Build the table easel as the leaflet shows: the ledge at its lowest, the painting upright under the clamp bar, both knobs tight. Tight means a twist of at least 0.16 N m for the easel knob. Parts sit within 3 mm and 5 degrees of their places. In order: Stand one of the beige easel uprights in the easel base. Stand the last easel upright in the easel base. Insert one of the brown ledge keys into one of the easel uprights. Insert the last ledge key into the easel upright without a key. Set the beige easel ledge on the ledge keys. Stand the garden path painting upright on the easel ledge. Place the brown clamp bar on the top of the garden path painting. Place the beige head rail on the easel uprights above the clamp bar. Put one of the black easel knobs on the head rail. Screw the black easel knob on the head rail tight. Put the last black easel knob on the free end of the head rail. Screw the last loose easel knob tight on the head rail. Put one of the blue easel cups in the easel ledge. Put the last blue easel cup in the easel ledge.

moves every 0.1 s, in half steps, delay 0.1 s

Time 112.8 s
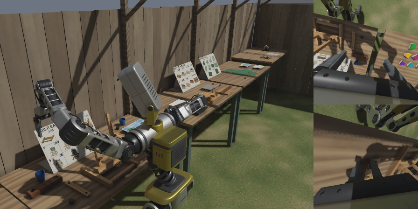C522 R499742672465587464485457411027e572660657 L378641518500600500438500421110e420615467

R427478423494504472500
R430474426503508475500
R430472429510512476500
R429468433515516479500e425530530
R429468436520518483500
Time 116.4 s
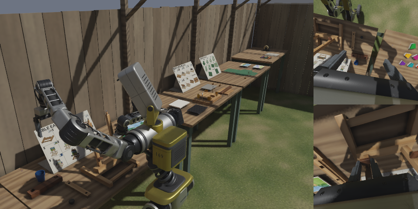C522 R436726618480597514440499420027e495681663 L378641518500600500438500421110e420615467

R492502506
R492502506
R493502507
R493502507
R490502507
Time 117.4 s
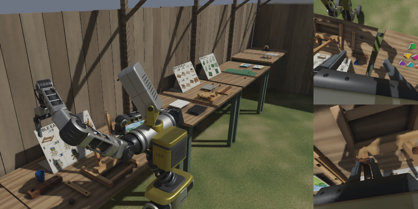C522 R433727621480597514440499420027e495682663 L378641518500600500438500421110e420615467

hold
hold
hold
R500500500500500500518
hold
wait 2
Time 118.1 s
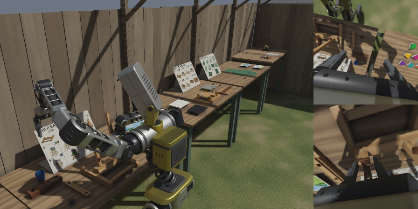C522 R432727621479597514440499420045e495682663 L378641518500600500438500421110e420615467

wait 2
R501486499500500500540
R507472499500500500540
R521458504497500497540
R538452515496500496514
R554478536494502494500
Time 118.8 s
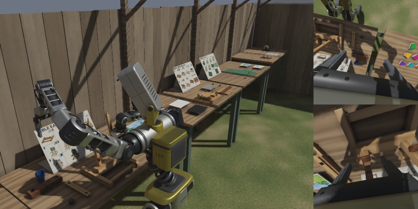C522 R435721621480597513440499420088e496679664 L378641518500600500438500421110e420615467

R561510560493502493500
R549524579494500492500
R528524589498498490500
R507526590500494489500
R494530589500492489500
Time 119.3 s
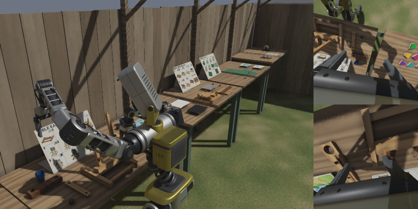C522 R448722638487599509440499420094e516678670 L378641518500600500438500421110e420615467

R492532591498492490500
R491532592498492490500
R492528593498494490500e499494501
R492524596497496492500
R491516598497498494500
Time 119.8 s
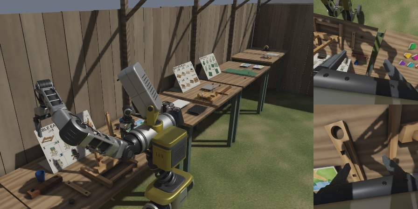C522 R446731664497600506446503416094e519677671 L378641518500600500438500421110e420615467

R490516593499498496500
R494530578499498496500
R498546557499498496500
R499546530500500497500
R499536510
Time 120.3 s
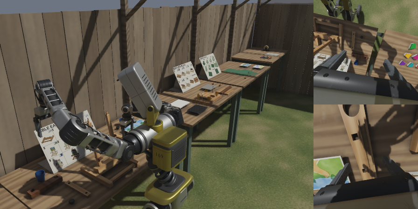C522 R444739687502600503448503415094e514679670 L378641518500600500438500421110e420615467

R499518501
R500506500
hold
hold
R499506499
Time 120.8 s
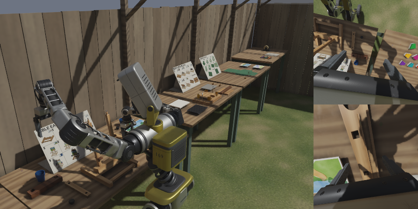C522 R444744688502600503448504415094e513681669 L378641518500600500438500421110e420615467

R499516499
R501530499
R501540499
R503546500499500499500
R501544501
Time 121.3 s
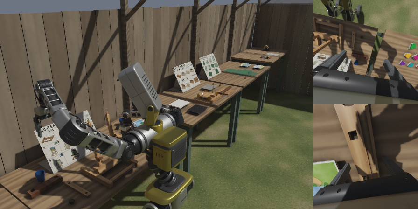C522 R444751688502600503448504415094e512683668 L378641518500600500438500421110e420615467

R503532500
R501518499
hold
R500502500
hold
hold
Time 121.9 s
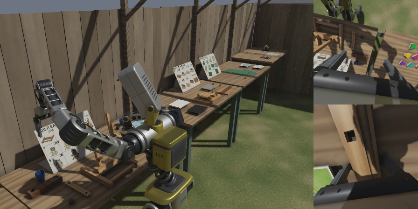C522 R445757688503600502448503415094e511686667 L378641518500600500438500421110e420615467

R500502500500500500460
R500502500500500500460
R501502501500500500460
R500502500500500500490
R500502500500500500490
R500502500500500500490
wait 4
R500492500e501490504
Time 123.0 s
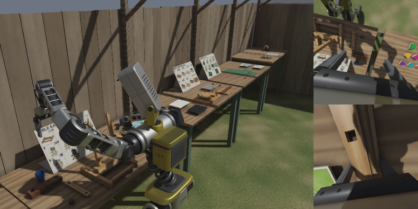C522 R445757688502600502448503415072e511686667 L378641518500600500438500421110e420615467

R501482501e503484506
R499460501
R497440500499496501500
R500416500496484501500
R500396500490474502500
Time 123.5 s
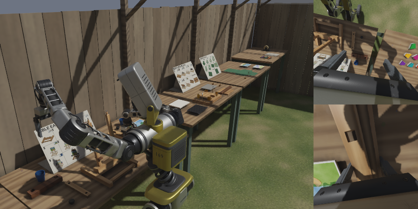C522 R445747688502600501450502413072e512682668 L378641518500600500438500421110e420615467

R500384494487466502500
R498378490486462503500
R498378487487462502500
R498382487487462502500e483450503
R493384485487464502500e472448500
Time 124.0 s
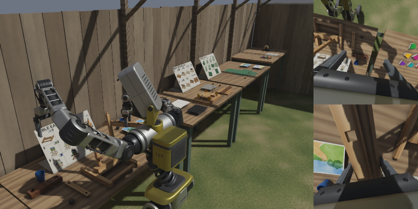C522 R445715686502599490483491402072e513671671 L378641518500600500438500421110e420615467

R486384480490468502500e467440496 Le500504503
R483386478492470500500e469424489
R479384476494472500500e464408482
R476386473496476501500e462404473
R470386471496478501500e456404462
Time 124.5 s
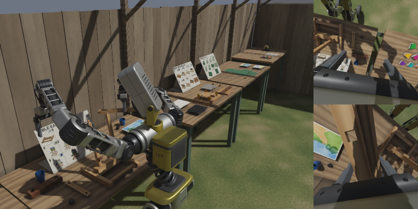C522 R440683680505598483513482402072e505652669 L378641518500600500438500421110e420615467

R467388468499478501500e447408448
R464394459500478500500e443414435
R461412448500476500500e446426430
R458432437500474503500e450438428
R458452425500472503500e457456433
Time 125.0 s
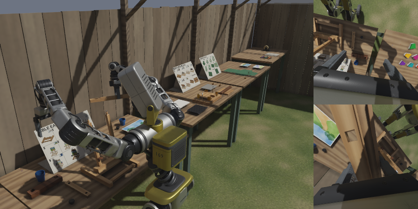C522 R430656668509598482535480408072e490628653 L378641518500600500438500421110e420614467

R455466414500470500500e458468437
R455484403500470500500e464478445
R455498397500468500500e470488454
R458508394499468501500e468498458
R457514393499468501500e467502456
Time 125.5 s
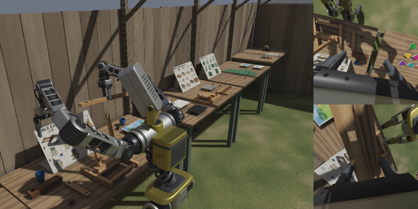C522 R418650642513598486561481423072e479619637 L378641518500600500438500421110e420615467

R458520394500468500500e466504455
R464522400500472500500e467504454
R474520427499480501500e478508465
R485516455499486501500e488508480
R496514479e497502497
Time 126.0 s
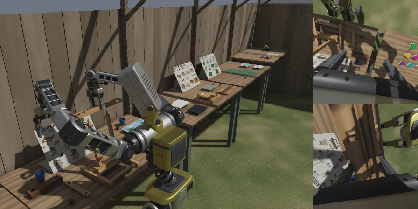C522 R408656617515598489578481440072e471620625 L377641518500600500438500421110e420615467

R503512494e504500507
R503506500e504498507
Re501498501
hold
hold
hold
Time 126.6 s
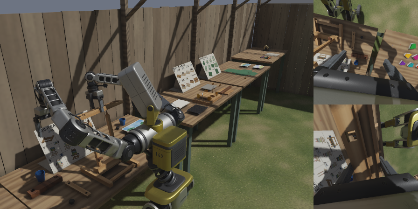C522 R408659616515598489579481442072e471621626 L378641518500600500438500421110e420615467

R500500500
R500504500
R499510501
R499510501500498500500
R497508500
R499508499
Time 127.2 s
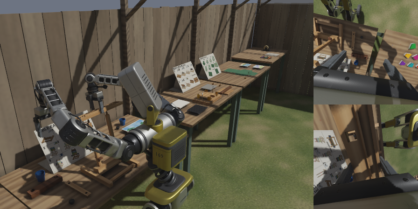C522 R408661616515598489580481442072e471621626 L378641518500600500438500421110e420615467

R500510500
R501510501501500499500
R503508500
R503510497
R501510499
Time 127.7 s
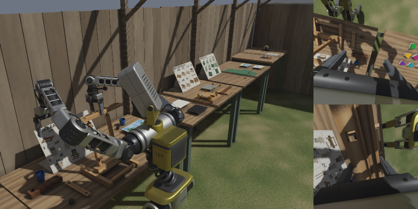C522 R408664616516598490579481442072e471622627 L378641518500600500438500421110e420615467

R503508500
R503508500
R501508499
R501508496
R503506497
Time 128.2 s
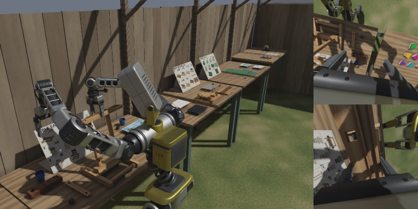C522 R409667615516598490579481442072e471622629 L378641518500600500438500421110e420615467

R503506500
R503510500
R501510499
R501508499
R503508497
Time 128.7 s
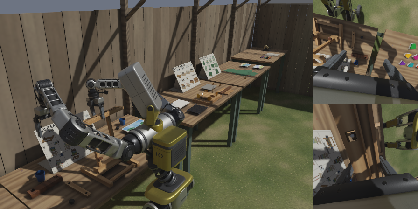C522 R409670615516598490580481442072e472623631 L378641518500600500438500421110e420615467

R504508499e504496501
R503510500e504496501
R501510501e504500504
R500510500e503502506
R500510500e501500504
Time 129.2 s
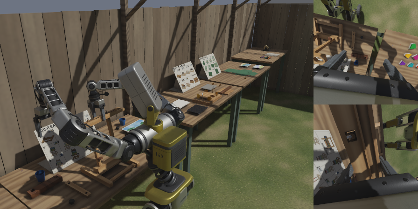C522 R410673614516598490579481442072e473622632 L378641518500600500438500421110e420615467

R500506500e503500503
Re501500501
hold
hold
hold
R500508500
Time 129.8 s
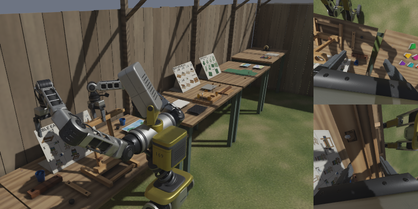C522 R410674614516598490579481442072e473623632 L378641518500600500438500421110e420615467

R501520499
R506538497
R507550496
R507556496e504510513
R507556496e502510510
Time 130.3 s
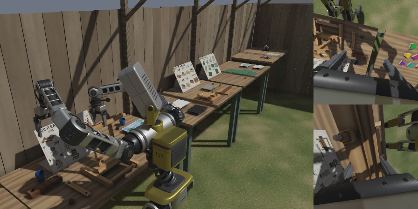C522 R412683613516598490579481442072e474625635 L378641518500600500438500421110e420615467

R508558494e500514511
R508560494e499516513
R510560493e497516511
R511558494e499516510
R511558494e497518509
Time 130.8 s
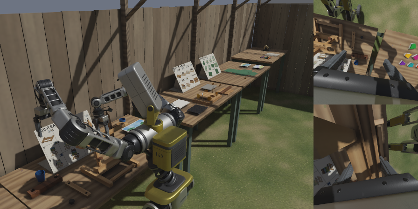C522 R415700611516598490579481442072e473628638 L378641518500600500438500421110e420615467

R510556496e494518509
R510558496e492520506
R510560496e493522504
R510558496e492524503
R508554497e492522503
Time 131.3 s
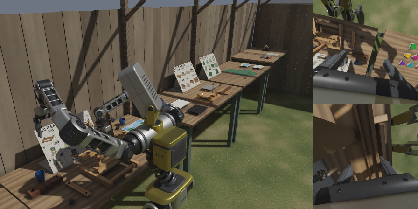C522 R418716608516598489579481442072e472634640 L378641518500600500438500421110e420615467

R506542497e493518501
R503528500e494512500
R501514501
hold
hold
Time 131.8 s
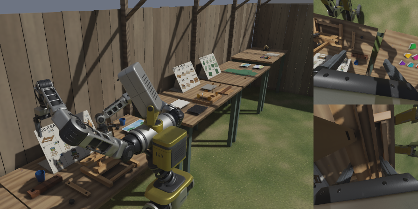C522 R419724607516598489579481442072e470638640 L378641518500600500438500421110e420615467

hold
R499502504
R500506503
R500508503
R500508503
R500508503
R500508503
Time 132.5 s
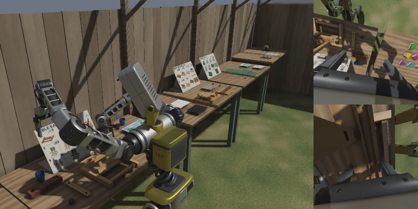C522 R420725607516598489579481442072e470639640 L378641518500600500438500421110e420615467

R497506503
hold
hold
R499498501500500500500
hold
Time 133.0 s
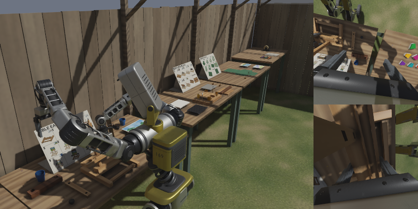C522 R420726607516598489579481442072e469639640 L378641518500600500438500421110e420615467

hold
hold
R500498500
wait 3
R500498500500500500516
R500500500
hold
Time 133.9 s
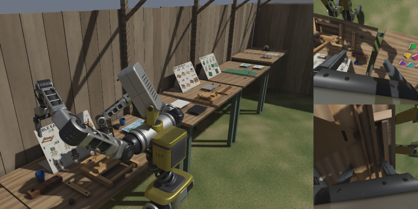C522 R420726607516598489579481442083e470639641 L378641518500600500438500421110e420615467

hold
hold
hold
R497490503 L482506496500500506482e504496501
R497474506503498500500 L457512492500498511500e506492503
R518452507503492500500 L431520482500496520500e497502500
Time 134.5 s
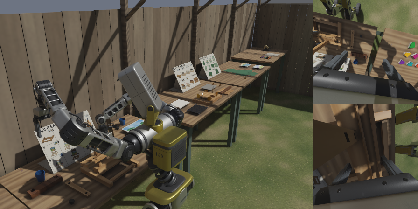C522 R420725607516598489579481442088e470639641 L375642517497600500439498421092e420614467

R545436508503484503500 L406526473499496527500e489514497
R568434505504476504500 L395528464496498530500
R582442505504470504500 L394526457493498530500
R588452513506472503500e571448528 L395524450490498530500
R584456526504478501500e577456528 L398524444486498531500
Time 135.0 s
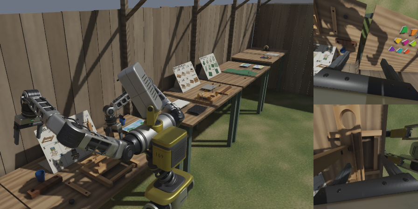C522 R436709609514599496590486459088e482626646 L348649508473596496443481420092e417617467

R566458553500490497500e578476535 L402524437483498531500e483528492
R545464577499506493500 L406524433481500531500
R526474590494520489500 L409520430478502529500
R514482597490528487500 L414516424473502527500
R504490599491528492500e537540539 L423516422469502526500
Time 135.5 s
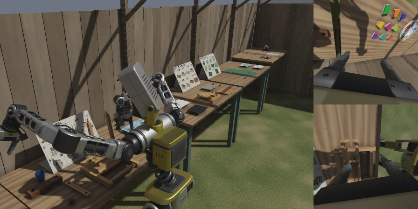C522 R449699628518598494588481457088e502621656 L322655490448583480452452426092e412624466

R499496592496526496500 L431516421468504522500
R495500571501518501500 L441514426468506519500
R491502547506508506500 L451512433468506516500
R492502523506504506500 L464510448475504512500
L477506469483502509500
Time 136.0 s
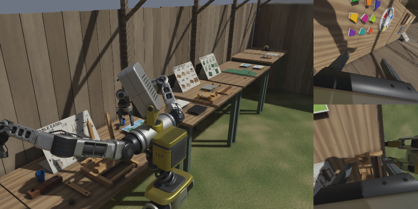C522 R448698647516598489579480443088e510628662 L306660470434564460460425447092e409628465

R500500500 L490502485490500504500
hold
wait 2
B500500499
B500500494
B500500487
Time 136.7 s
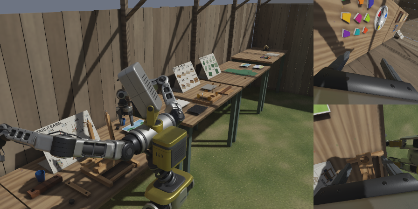C522 R448698647516598490579481442088e510628662 L304660467432560457462421451092e408629466

B500500481
B500500475
L499500501 B500500468
R501500501 B500500462
L500500503 B500500457
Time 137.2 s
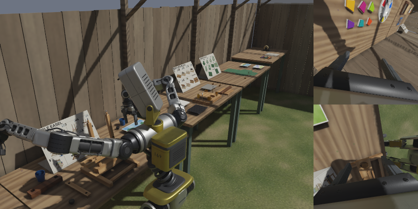C522 R457698651515598489574481436088e520628661 L297660484429560463458421455092e402629474

L500500503 B500500451
B500500446
B500500441
L501498501500502500500 B500500437
B500500433
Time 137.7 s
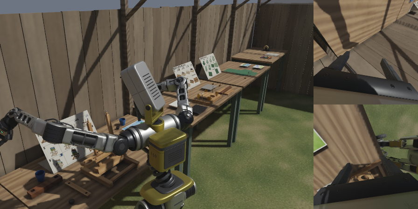C522 R479698658512598486560481422088e542628656 L289660526423560477450421464092e389629495

R503500500 L500500500 B500500429
L499500501 B500500426
B500500424
B500500422
B500500419
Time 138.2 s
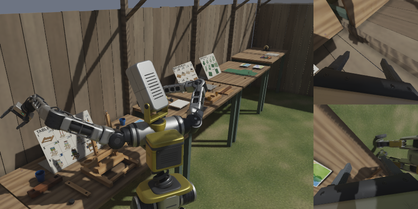C522 R511698660508598483536481409088e571628640 L292660586420560500442421480092e380629529

B500500418
B500500418
B500500418
B500500418
B500500419
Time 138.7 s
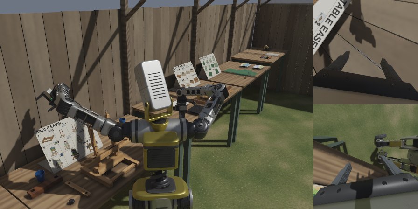C522 R546698652502598482506481402088e597628614 L315660650424560525438421499092e380629568

B500500420
B500500422
B500500424
B500500427
B500500431
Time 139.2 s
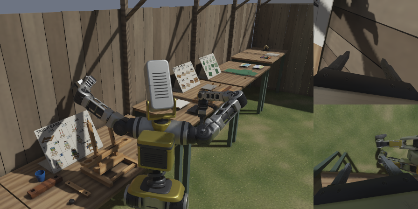C522 R576698634496598482476481405088e613628582 L355660702435560547441421518092e393629604

B500500435
B500500439
R499500501 L499500499 B500500444
B500500449
B500500454
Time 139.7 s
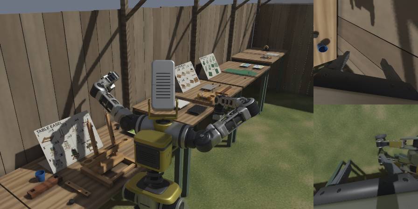C522 R596698613492598483453481414088e619628554 L398660733449560562447421532092e410629629

B500500459
L499500499 B500500465
B500500471
B500500477
R499500501 B500500484
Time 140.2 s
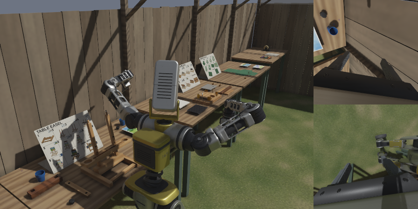C522 R604698598490598485441481422088e618628536 L427660747458560569452421539092e423629642

L497500500 B500500491
B501500496
B506500499
B516500500
B527500500
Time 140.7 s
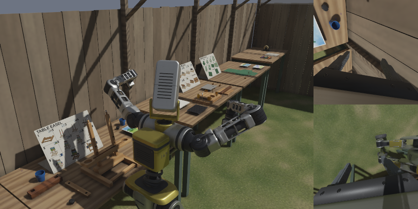C522 R606698595489598485438482424088e618628533 L434660750461560570454421541092e427629645

L503504503500498500500 B537500500
B546500500
L501500501500500500500 B553500499
B559500499
B562500499
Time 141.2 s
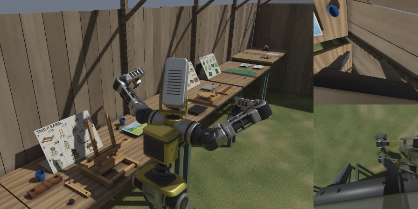C522 R621698612489598485438482424088e633628549 L448660766461559570453421541092e441629662

B564500500
B565500500
B564500499
B560500499
B555500499
